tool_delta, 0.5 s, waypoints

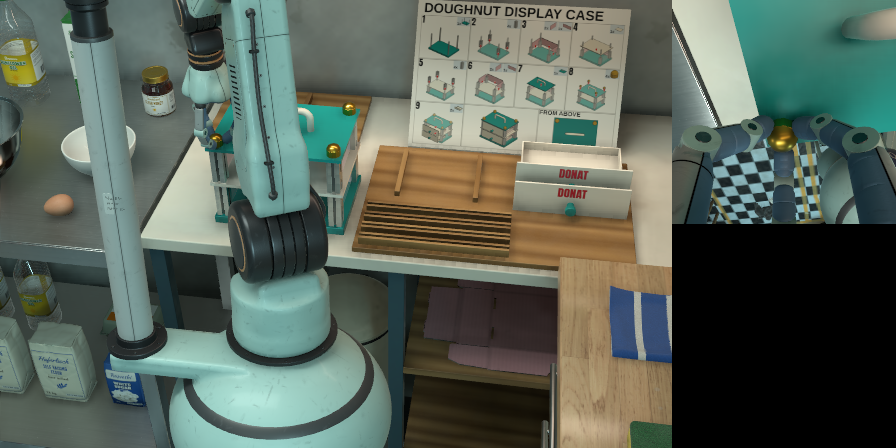R -245 905 1424, 0 100 0, 63 0 -78, 19, tips 0 -18 146, 14 8 146, -16 9 145. Base. Camera 1088, -2 61 79, 100 3 0

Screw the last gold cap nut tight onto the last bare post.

R500500499500500500520t500490500i510506501m491505501 B500500500
